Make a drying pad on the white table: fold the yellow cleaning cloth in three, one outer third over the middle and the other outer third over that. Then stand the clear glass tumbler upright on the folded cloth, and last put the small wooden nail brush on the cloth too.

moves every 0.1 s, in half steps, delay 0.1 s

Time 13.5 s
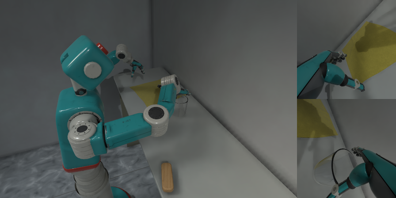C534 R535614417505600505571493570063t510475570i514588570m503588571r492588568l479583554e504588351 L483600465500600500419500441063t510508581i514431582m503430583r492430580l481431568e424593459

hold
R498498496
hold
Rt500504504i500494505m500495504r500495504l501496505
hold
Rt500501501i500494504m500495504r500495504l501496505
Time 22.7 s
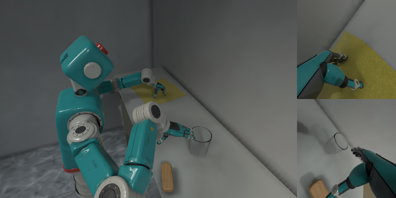C534 R520601342508600502597492524063t510476572i514585571m503586572r492586570l480581557e484586289 L515630455500600500413500450059t510504582i514436584m503434583r492434580l481435569e447610451

hold
L496498500
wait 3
Rt500501501i500498502m500499501
Rt500505504i500494505m500496503r500498502
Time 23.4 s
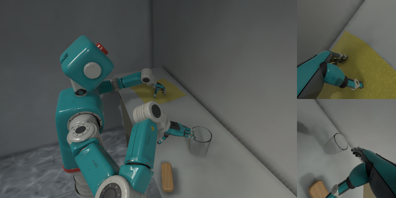C534 R520601343508600502597492524063t510476572i514585571m503586572r492586570l480581557e484586289 L514630455500600500413500450059t510504582i514436584m503434583r492434580l481435569e447610451

Rt500511508i500488509m500490507r500493505l500497503
Rt501513508i500487508m500487508r500491507l500493507
Rt502511506i500490506m500488507r500490507l500492507
Rt500506503r500491505l501492506
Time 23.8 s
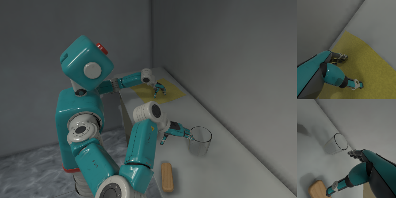C534 R520601343508600502597492524063t511488580i514573581m503575580r492579576l480576563e484586289 L514630455500600500413500450059t510504582i514436584m503434583r492434580l481435569e447610451

Rt499503501r500493503
hold
hold
L498506500
L498514500
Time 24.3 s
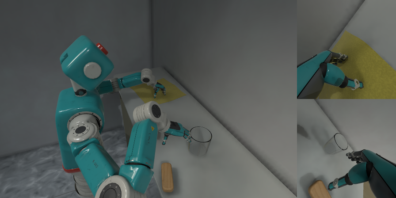C534 R520601343508600502597492524063t510492581i514569582m503570583r492571580l482568568e484586289 L514630455500600500413500450059t510504582i514436584m503434583r492434580l481435569e447610451

L496520500
L496520500
L498518500i500498499
L500514502i500499498
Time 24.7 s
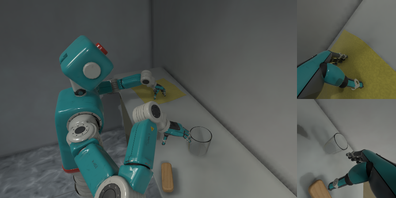C534 R520601342508600503597491524063t510492581i514569582m503570583r492571580l482568568e484586289 L514632454501600500413501450059t510503582i514435583m503433582r492434580l481435569e446611451

L498512502i501498498
hold
hold
Li500500501
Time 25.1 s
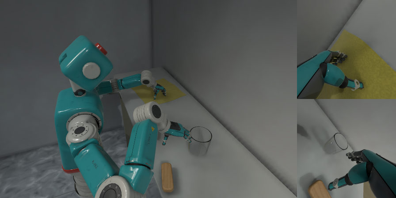C534 R520601342508600502597492524063t510492581i514569582m503570583r492571580l482568568e485586289 L514632455501600500413501450061t510505582i514434582m503434582r492434580l481435569e447611451

hold
L497510494500502502500
L496508477
L499506458498502502500t501500501i500501500m501501502
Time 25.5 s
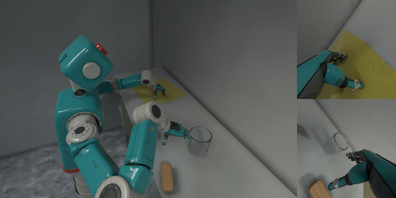C534 R520601342508600502597492524063t510492581i514569582m503570583r492571580l482568568e484586289 L514632454501600501413501450061t509504582i514433583m502433582r492434580l481435569e447611451

L498506441498504502500m501502502
L497506433500506502500m501503502
L498506431t503501500i500501500
L498506431498504502500i500502500m501502501r500503500l500501500
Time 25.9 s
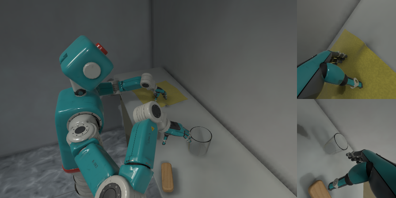C534 R520601343508600502597492524063t510492581i514569582m503570583r492571580l482568568e484586289 L515632442501600501412501453060t508503583i514434582m502432583r492434580l481435569e450614448

L498506431498506502500t502492501i500506501m501503500r500505500l500503501
L500504432t501483501i500510501m501506500r500505500l500503501
L500504430498504502500t501482501i500510501
L500506430498504502500t503490500i500506500r500503500l500501500
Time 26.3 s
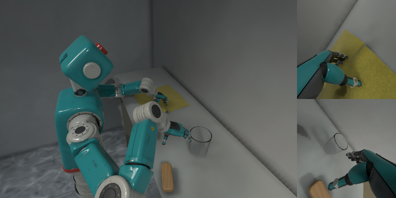C534 R520601343508600502597492524063t510492581i514569582m503570583r492571580l482568568e484586289 L515632430500600501411500455051t507498583i514439583m502434583r492438580l482439571e454616445

L498506431500504502500t505498500i500501500m500502500r500503500l500501500
L498506431500504500500t505504500r500504500l500501500
L498504431498506500500t504496499i500510499m500511500r500513500l499511500
L498504431t504496499i500509499
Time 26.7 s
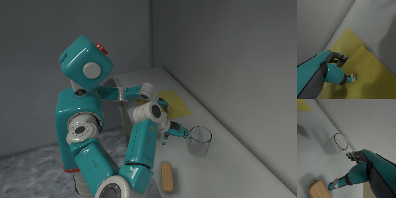C534 R520601343508600502597492524063t510492581i514569582m503570583r492571580l482568568e484586289 L515632416499600500410499457038t506489583i513443583m502438583r492442580l483443573e460618438

L500504432500504500500t503497499m500508500
L499504437500504500500m500504500r500504500l500502499
L498502447500504500500i501501500r500503500l500501500
L496502463
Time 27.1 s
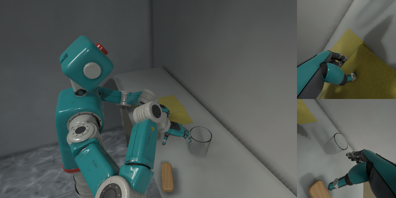C534 R520601342508600502597492524063t510492581i514569582m503570583r492571580l482568568e484586289 L515632402500600500408500460025t509485582i513452582m502448582r492454580l482453572e466619430

L496502483l500501500
L496502496r500501500
hold
Ll500501500
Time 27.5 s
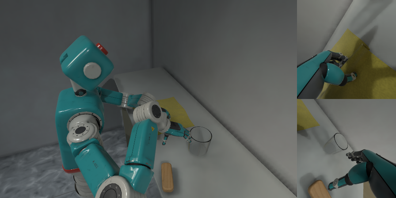C534 R520601342508600502597492524063t510492581i514569582m503570583r492571580l482568568e484586289 L515632397500600500408500461024t510485582i514453582m502449582r492456580l481455572e467619427

hold
Lt500501500
hold
Lt500505501i500496501m501497501r500495501l500495500
Lt500514502i500486502m500488502r500484502l499485499
Lt500521500i500479500m500482501r500482501l500480497
Lt501519498i500482499m500483500r500480499l500484496
Lt501513496i500486496m500487498r500487498l501491497
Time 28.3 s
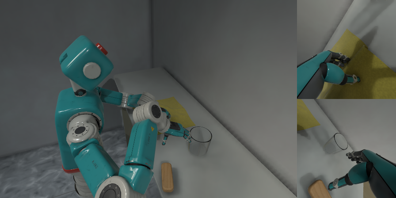C534 R520601342508600503597492524063t510492581i514569582m503570583r492571580l482568568e484586289 L515631397500600500408500461054t510501583i514437584m502437583r492440582l481438571e468619427

Lt500505499i500494498m501491499l500495498
Lt500501500i500499500m501494499
Lt500499501l500499499
Lm500499500
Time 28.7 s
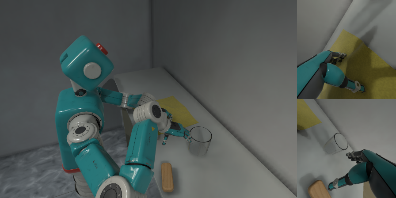C534 R520601342508600502597492524063t510492581i514569582m503570583r492571580l482568568e484586289 L515632397500600500408500461063t510509581i514430582m503426582r492430580l481432568e467619427

Lm500501500
Li500501500m500502500
Lm499503500
Li500502501m499503501
R491502509t500513501i500491500m500489500r500489500l500491504 L496492502t500486501i500514501m500514501r500511500l500509504
